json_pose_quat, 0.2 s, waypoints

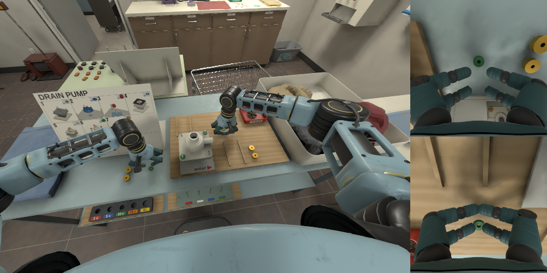R 522 -169 31, 0 0 -100, 1 100 0, 0, tips 19 -6 108, 19 7 108, -19 13 108, -19 -13 108. L 417 192 22, 0 0 -100, 0 100 0, 21, tips 19 19 109, 19 -18 109, -19 -19 109, -19 18 109. Base. Head -9 54. Camera 126 -11 583, 57 -9 -82, -15 -99 0
{"right": {"position": [0.522, -0.169, 0.031], "rotation": [0.000, 0.003, 1.000, 0.001], "gripper": 0.000, "thumb": [0.019, -0.006, 0.108], "index": [0.019, 0.007, 0.108], "middle": [-0.019, 0.013, 0.108], "ring": [-0.019, -0.013, 0.108]}, "left": {"position": [0.417, 0.192, 0.022], "rotation": [0.000, -0.001, 1.000, 0.002], "gripper": 0.021, "thumb": [0.019, 0.019, 0.109], "index": [0.019, -0.018, 0.109], "middle": [-0.019, -0.019, 0.109], "ring": [-0.019, 0.018, 0.109]}, "base": [0.000, 0.000, 0.000], "head": [-0.152, 0.951]}

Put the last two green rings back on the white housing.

{"right": {"thumb": [0.019, -0.005, 0.107], "index": [0.019, 0.004, 0.106], "middle": [-0.019, 0.011, 0.107], "ring": [-0.019, -0.010, 0.107]}, "left": {"position": [0.415, 0.192, 0.011], "rotation": [-0.001, 0.004, 1.000, -0.003], "gripper": 0.020}}
